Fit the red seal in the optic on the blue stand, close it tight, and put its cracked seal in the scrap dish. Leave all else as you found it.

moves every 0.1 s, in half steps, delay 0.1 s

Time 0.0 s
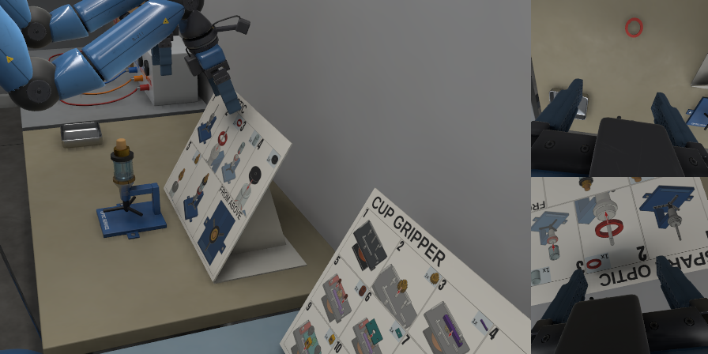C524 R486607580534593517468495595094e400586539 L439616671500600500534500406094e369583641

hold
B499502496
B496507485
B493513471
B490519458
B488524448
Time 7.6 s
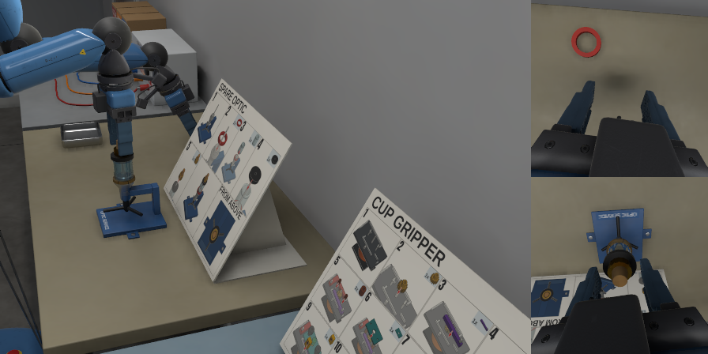C524 R431631568500600500455500589054e354586549 L458659672541591509521500402064e357594650

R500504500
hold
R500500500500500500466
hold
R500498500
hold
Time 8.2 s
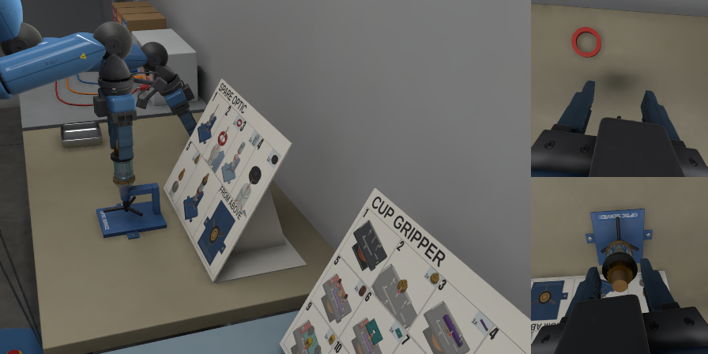C524 R431632568500600500455500589041e354586549 L458659672541591509521500402064e357594650

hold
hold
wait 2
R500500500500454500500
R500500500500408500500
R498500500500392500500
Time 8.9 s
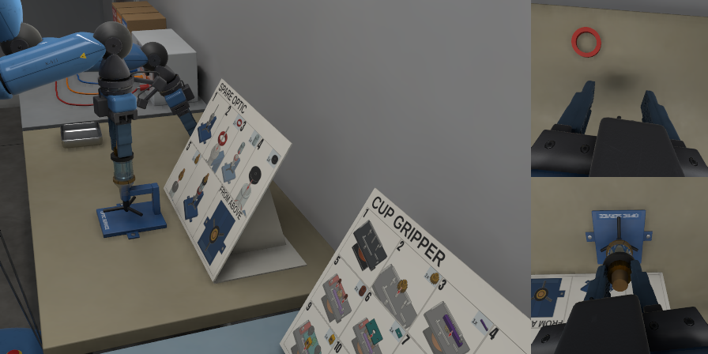C524 R431632568500600500435500576030e354586549 L458659672541591509521500402064e357594650

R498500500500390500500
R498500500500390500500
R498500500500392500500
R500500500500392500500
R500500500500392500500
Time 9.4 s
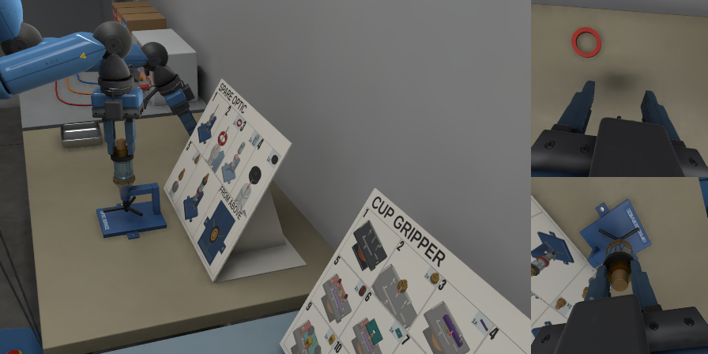C524 R431632568500600500402500482030e354586549 L458660672541591509521500402064e357594650

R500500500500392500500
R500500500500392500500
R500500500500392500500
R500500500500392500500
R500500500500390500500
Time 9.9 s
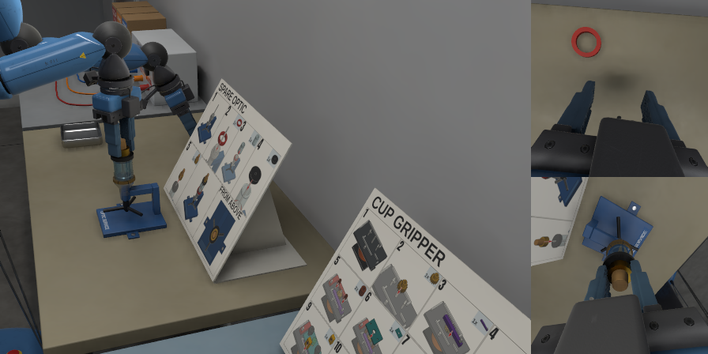C524 R431632568500600500466500406030e354586549 L458659672541591509521500402064e357594650

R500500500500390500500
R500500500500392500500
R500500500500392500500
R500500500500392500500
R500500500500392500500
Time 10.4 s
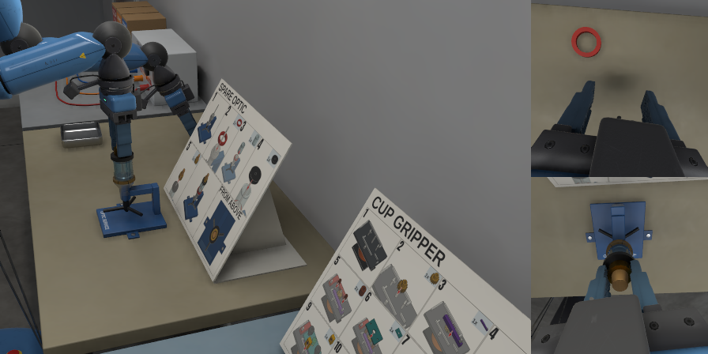C524 R431632568500600500565500424030e354586549 L458659672541591509521500402064e357594650

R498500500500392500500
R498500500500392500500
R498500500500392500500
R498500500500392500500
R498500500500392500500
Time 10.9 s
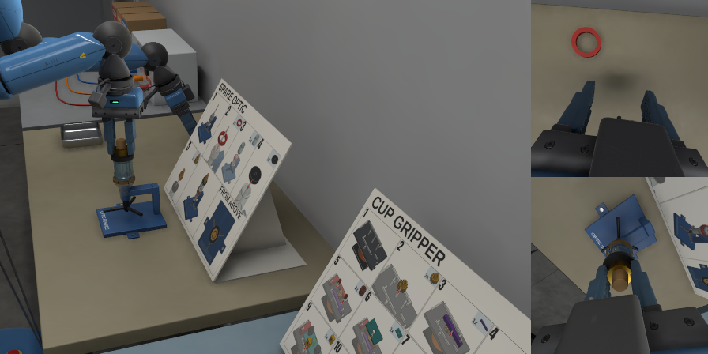C524 R431631568500600500599500517030e354586549 L459660672541591509521500402064e357594650

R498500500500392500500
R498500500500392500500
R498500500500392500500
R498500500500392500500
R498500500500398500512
